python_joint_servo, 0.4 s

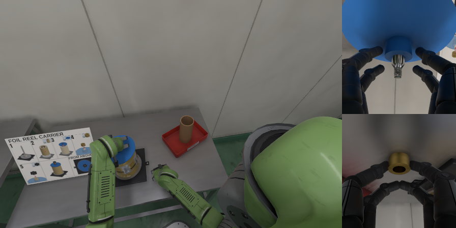R joints -15 -28 24 80 1 -54 -51, 437 -143 26, 53 -3 -85, 5 100 0, 27, tips 19 -21 146, 18 22 146, -18 6 141, -18 -5 141. L joints -24 0 23 95 142 99 71, 575 15 262, 57 -11 -81, 19 98 0, 53, tips 19 35 147, 18 -35 147, -18 -34 146, -18 34 147. Torso joints 822. Base. Camera 101 -39 927, 58 -32 -74, -48 -88 0
right.servo_j([-0.267, -0.494, 0.423, 1.395, 0.019, -0.938, -0.890])
right.gripper.move(0.027)
right.move_thumb(0.019, -0.021, 0.146)
right.move_index(0.018, 0.022, 0.146)
right.move_middle(-0.018, 0.006, 0.141)
right.move_ring(-0.018, -0.005, 0.141)
left.servo_j([-0.415, -0.009, 0.398, 1.661, 2.477, 1.734, 1.238])
left.gripper.move(0.053)
left.move_thumb(0.019, 0.035, 0.147)
left.move_index(0.018, -0.035, 0.147)
left.move_middle(-0.018, -0.034, 0.146)
left.move_ring(-0.018, 0.034, 0.147)
torso.move(0.822)
base.move(0.000, 0.000, 0.000)

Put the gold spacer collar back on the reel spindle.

right.servo_j([-0.272, -0.536, 0.467, 1.456, 0.050, -1.011, -0.880])
right.gripper.move(0.012)
right.move_thumb(0.018, 0.002, 0.137)
right.move_index(0.018, -0.010, 0.132)
right.move_middle(-0.018, -0.007, 0.134)
right.move_ring(-0.018, 0.007, 0.135)
left.servo_j([-0.428, -0.056, 0.451, 1.725, 2.421, 1.832, 1.203])
left.gripper.move(0.056)
left.move_thumb(0.019, 0.038, 0.147)
left.move_index(0.018, -0.037, 0.147)
left.move_middle(-0.018, -0.037, 0.146)
left.move_ring(-0.018, 0.037, 0.147)
